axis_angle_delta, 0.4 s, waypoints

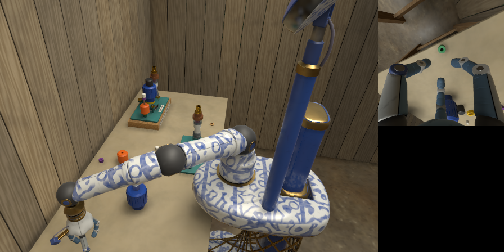R 575 332 114, -1 -1 -100, 54 -84 0, 48, tips 0 -32 146, 27 16 146, -28 16 146. Base. Camera 149 865 1042, 11 -81 -57, -99 -15 3

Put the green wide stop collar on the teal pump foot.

position: 0.9 0.8 -5.3; rotation: 0.61 -0.73 0.31 1.2; gripper: 4.7; thumb: 0.0 0.0 0.0; index: 0.0 0.0 0.0; middle: 0.0 0.0 0.0
base: 0.0 0.0 0.0
